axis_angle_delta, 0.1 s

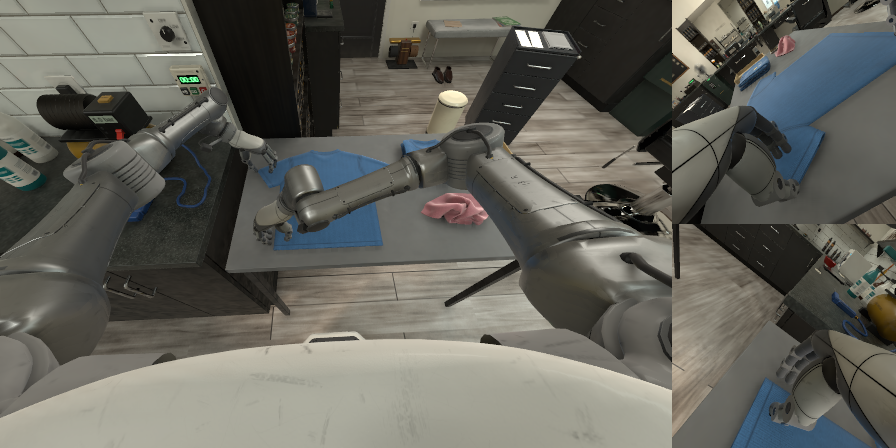R 454 154 30, 0 -3 -100, 0 100 -3, 35, tips 14 25 134, 25 76 135, 6 76 135, -11 77 131. L 751 233 29, 0 -7 -100, 0 100 -7, 38, tips 14 -24 134, 25 -78 136, 6 -78 135, -11 -79 131. Base. Camera 127 -2 613, 54 -3 -84, -5 -100 0

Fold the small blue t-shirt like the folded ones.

right position: 0.0 0.0 -0.3; rotation: -0.79 -0.61 -0.01 0.3; thumb: -0.1 0.0 0.0; index: 0.0 0.0 0.0; middle: 0.0 0.0 0.0; ring: 0.0 0.0 0.0
left position: 0.0 0.0 -0.3; rotation: -0.08 0.25 -0.97 0.5; thumb: 0.0 0.0 0.0; index: 0.0 0.0 0.0; middle: 0.0 0.0 0.0; ring: 0.0 0.0 0.0
base: 0.0 0.0 0.0
